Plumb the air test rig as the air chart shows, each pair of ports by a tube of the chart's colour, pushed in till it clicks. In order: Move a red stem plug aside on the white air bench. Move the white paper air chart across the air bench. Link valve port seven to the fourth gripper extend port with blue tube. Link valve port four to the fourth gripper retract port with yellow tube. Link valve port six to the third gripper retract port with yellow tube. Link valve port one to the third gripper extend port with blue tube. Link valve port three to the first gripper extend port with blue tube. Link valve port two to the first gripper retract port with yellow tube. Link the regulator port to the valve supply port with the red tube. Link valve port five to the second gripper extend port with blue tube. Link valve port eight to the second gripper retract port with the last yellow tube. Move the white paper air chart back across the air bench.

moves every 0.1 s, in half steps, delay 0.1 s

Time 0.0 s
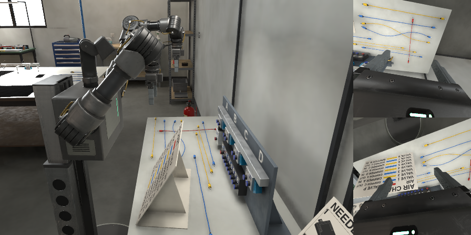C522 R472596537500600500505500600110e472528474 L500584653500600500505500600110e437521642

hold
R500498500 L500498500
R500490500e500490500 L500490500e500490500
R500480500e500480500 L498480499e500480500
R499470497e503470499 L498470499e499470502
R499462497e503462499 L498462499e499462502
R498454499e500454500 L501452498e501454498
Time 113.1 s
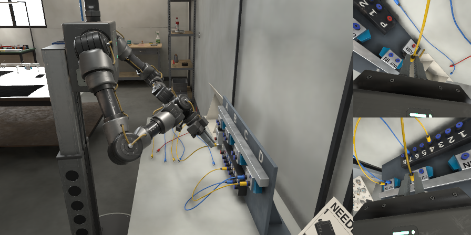C522 R537632494564575481529500596011e455610447 L522641583571571506454539580011e464597654

B505500480
R500500498 L502500498 B510500464
B513499452
R501502494 L503500494 B516499441
B518499433
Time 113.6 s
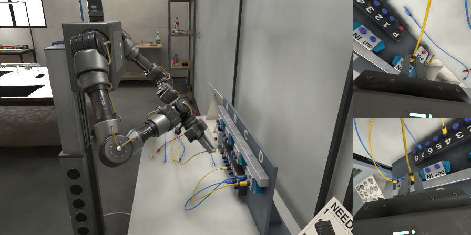C522 R533632475560575472542500591011e444611440 L531641565571571496466539585011e483597643

B520499430
L500500498 B520499429
R500500500 B519499431
B517499435
B515499446
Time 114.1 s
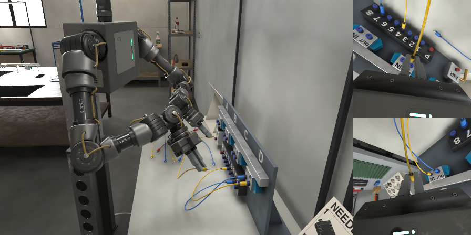C522 R519632443551575458564500577011e424611432 L540642529567571478489539591011e514598618

L497498503 B512499459
B508500473
R502498506 L500498506 B503500488
L500498506
hold
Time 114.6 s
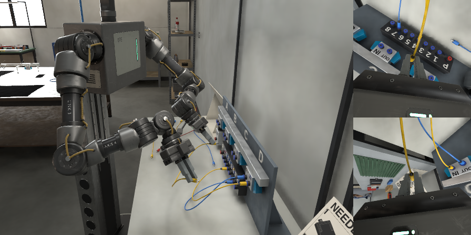C522 R513632433547575453571500571011e417610430 L541641518565571473497539592011e522598608

hold
R500500500
hold
hold
hold
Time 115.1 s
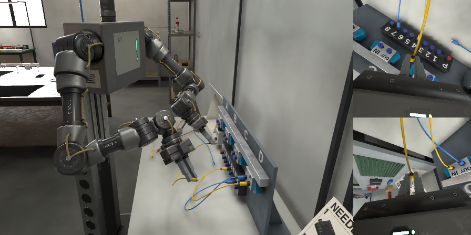C522 R513632433547575453571500571011e417610430 L541641518565571473497539592011e522597609

hold
hold
R504498501500492500500 L505520479503500501500
R511492500500482500500 L511542458504502505500
R525486500501474502500 L515564440506502506500
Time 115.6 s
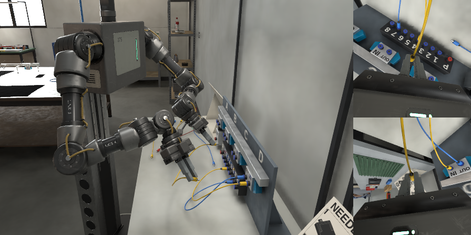C522 R513631433550575456566500575011e416613434 L542645514564572473497537593011e519601605

R537480497501470502500 L516570433506502506500
R552484503501468502500 L519576428506502504500
R563490511500468500500 L518580430505502502500
R564502532497470499500 L512574438506500498500
R555514546497474499500 L505564449507498495500
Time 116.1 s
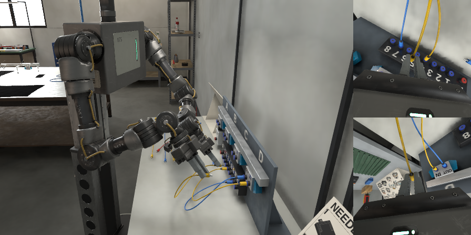C522 R526629436558576471545500590011e427624465 L546664498562575477496532595011e510606586

R540518547497478499500 L504548464
R525514540499482498500 L505532479503500497500
R511506526 L506516494
R505502515 L504506499
hold
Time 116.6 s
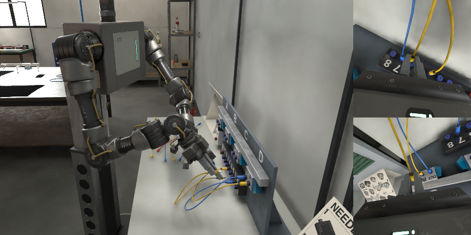C522 R532632444562575477534501594011e429624467 L547671493564574479497530595011e507605577

hold
L499500498502500499500
hold
hold
hold
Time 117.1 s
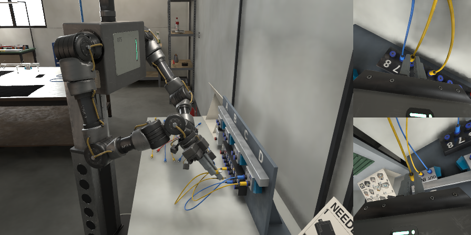C522 R532632444562575478534500594011e429624467 L547671492564574480497529596011e507605577

hold
L506500506
L513502512
L519502510e512494509
L519502506
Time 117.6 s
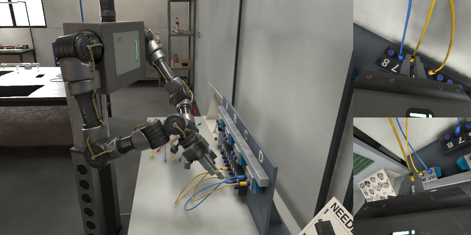C522 R532632444562575477534500594011e429624467 L549672494564574480497529596011e508605578

L522500503
L522500503
L523498500
L527500503
L524500502
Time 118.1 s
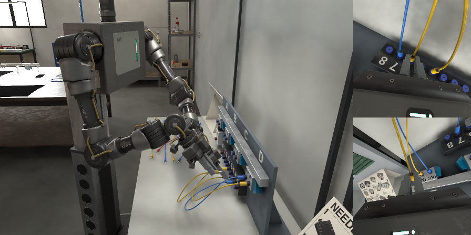C522 R532632444562575477534500594011e429624467 L554671494563575480497529596011e509604578

L527500503
L524500502
L518500502499498498500
hold
hold
L507500502
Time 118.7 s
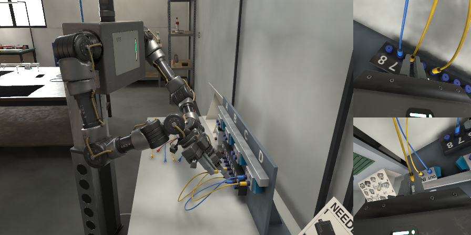C522 R531632444562575477534500594011e429624466 L555671494563575479497529596011e509604578

L496500501
L494500502
hold
hold
hold
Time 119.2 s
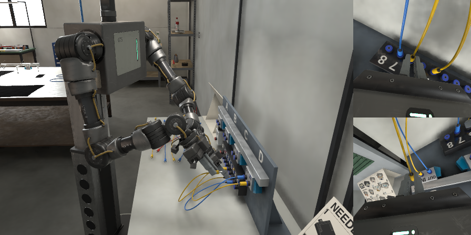C522 R532632444562575478534500594011e429624466 L555672494564574479497530595011e509604578

hold
L496500501500500500514
L496500501500500500513
L496498501
hold
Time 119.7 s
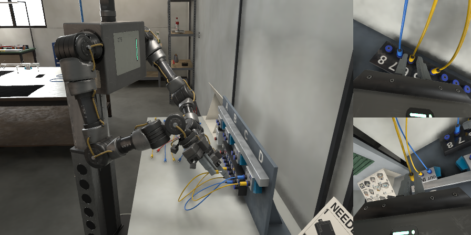C522 R532632444562575477534501594011e429624466 L554671494564574479497530595024e509604578

hold
hold
hold
hold
R507502527498496505500 L491484505
R516506556496490512500 L480464509
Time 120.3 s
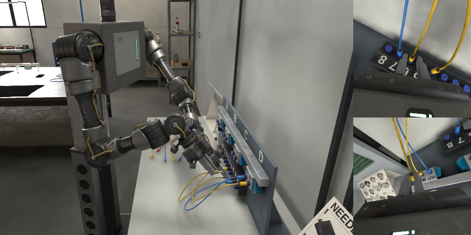C522 R532632444562575478533501594011e429623465 L554671494564574479497529595024e509604579

R522508581492486520500 L461444516
R525510595490482525500 L449434524
R528510603486480526500 L444432545
R529512604485478524500 L451442566
R530516602486478522500 L479472590
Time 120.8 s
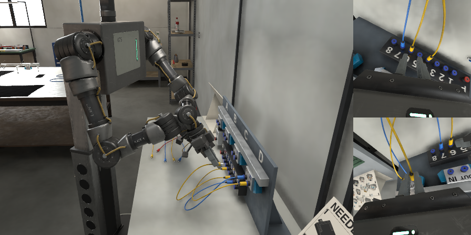C522 R538635465550583478519514597011e443618460 L543657501564574479497530595024e514604591

R533520599487478517500 L508504605
R533524586486480515500 L524526615e520488605
R529526570488482513500 L524534615e518482604
R522524543493486509500 L518530610e518476598
R514518523496490506500 L510524605e517470590
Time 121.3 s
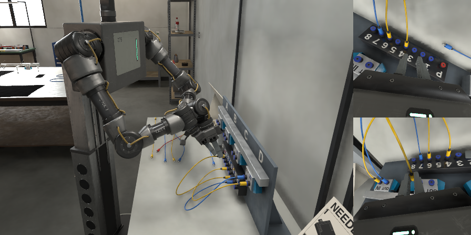C522 R546640486542587475500527596011e457613466 L545659528564574479497530595024e519600616

R506510506 L501514587e515468571
R503504501499498503500 L496506567e510472554
L495502540e507484531
R500500500500500500500 Le503494514
hold
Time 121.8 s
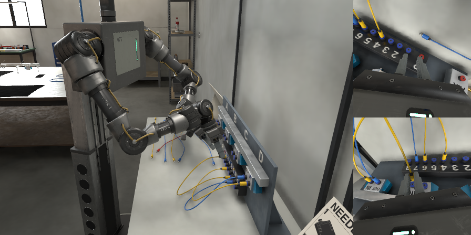C522 R547642488541588475496529596011e458612467 L546662545564574479497530595024e522595628

hold
hold
R500500500
hold
R505500496
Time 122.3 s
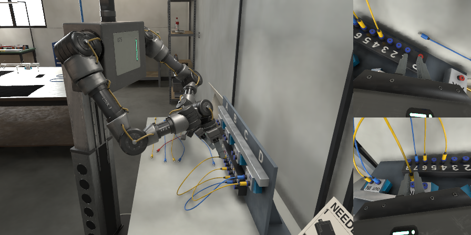C522 R547642488541588475496529596011e458612467 L546662545564574479497530595024e522595628

R511500488
R516498486
R518498491
R520498497
R522500501
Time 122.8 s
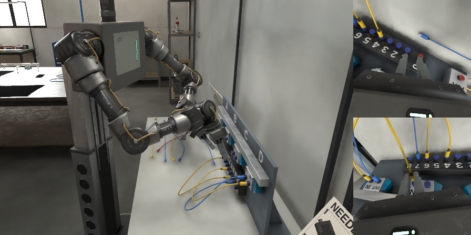C522 R551642486541588475496529596011e461611467 L546662545564574479497530595024e522595628

R522500503
R522500503
R526498501
R526500501
R523500500
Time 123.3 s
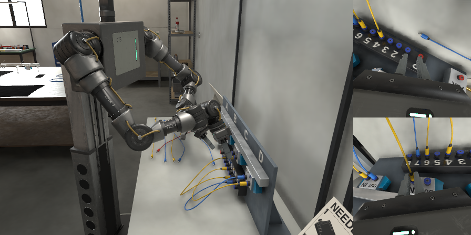C522 R555642486540588475496529596011e465608468 L545661545564574479497530595024e522595628

hold
R517500500
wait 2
R506500500
R497498499
R496498499
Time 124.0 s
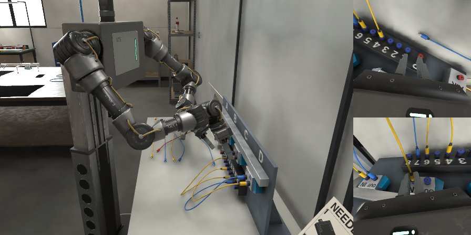C522 R555642486540588475496529596011e464609468 L545662545564574479497530595024e522595628

R496498501499500498500
hold
hold
hold
R498498501500500500514
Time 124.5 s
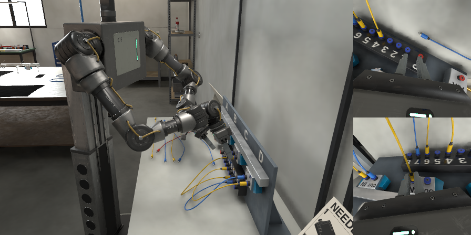C522 R555642486541588475497529596011e464609467 L546662545564574479497530595024e522595628

R496498501500500500513
hold
R497500499
hold
hold
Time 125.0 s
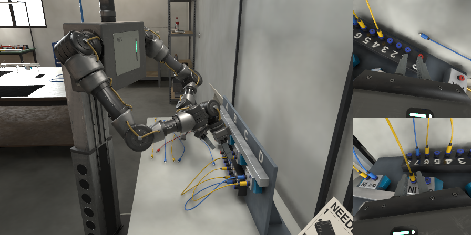C522 R554642486541588475497529596024e464609467 L545662545564574479497530595024e522595628

hold
hold
R494482506
R488466508502502499500
R480462497506508494500
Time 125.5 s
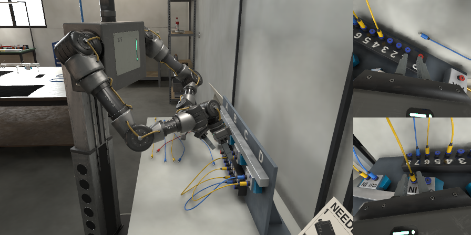C522 R554640487541588475497529596024e463609468 L546662545564574479497530595024e522595628

R472474476510514486500
R464486451514520480500
R459494438515522478500
R463498437517522475500
R469498447517522475500
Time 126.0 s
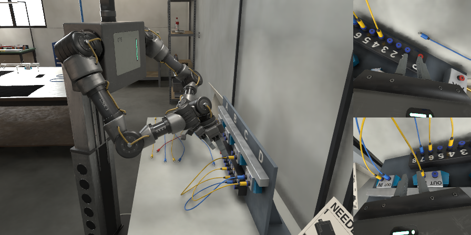C522 R546635478550584477514518597024e450615459 L546662545564574479497530595024e522595628

R477498464515520478500
R484498474514520478500
R492498484512516481500
R496498489510514486500
hold
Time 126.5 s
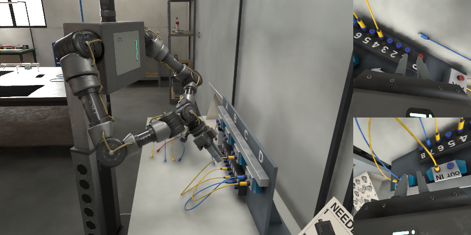C522 R541635470561576478531502595024e441614447 L546662545564574479497530595024e522595628

R499498498501502497500
hold
hold
hold
B497500497
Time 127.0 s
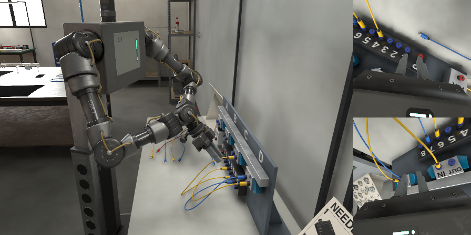C522 R541634470562575478533500594024e441614446 L546662545564574479497530595024e522595628

B489500488
B477501475
R491496499 L494496500500500500500 B465501462
B454502451
L491494500 B446503441
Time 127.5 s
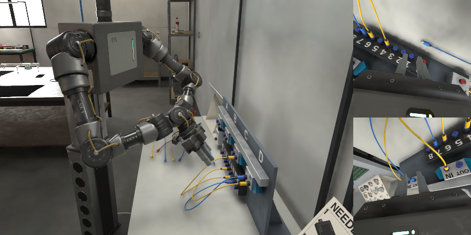C522 R524635463560576473541500591024e416614450 L535662538562574474505529595024e515595622

R494496501 B440504434
B436504431
B435504431
R499498503500502500500 B436504432
B440504435
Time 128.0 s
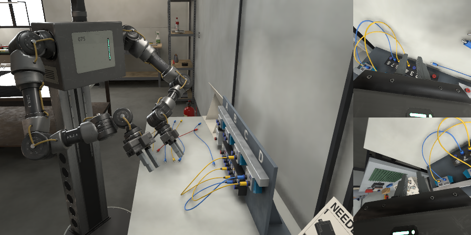C522 R467635453551575459563500578024e360614468 L497662523553574459529529591024e500595608

R503500500 B446503441
B453502451
R507502498 B463502461
B475501472
R507502498 L506502500 B487501487
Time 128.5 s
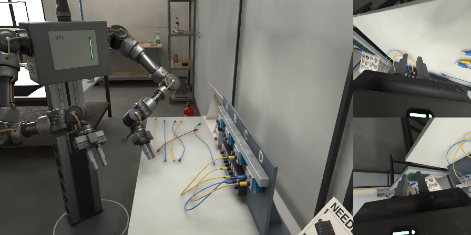C522 R424634456542575449577500564024e326614488 L466661518545574450546530584024e488595602

R508504496500498500500 B496501500
L507504498 B501501508
B502501517
B502501526
R499498504 L499498504 B501501536
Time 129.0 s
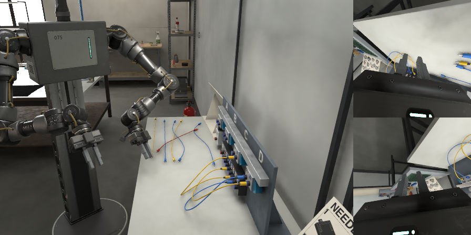C522 R428635459544575451575500566024e330614487 L468662522546574451543529585024e487595609

B501501545
R503500503 B502501553
L501502501 B503501561
R503500500 B503501565
L501500502 B502501570
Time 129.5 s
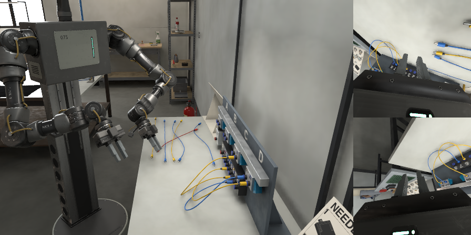C522 R453635475553575460561500580024e353614483 L480662545554574461526529592024e482595635

R500498503 B502501575
L498498504500498500500 B502501579
B503501580
B503501582
B503501582
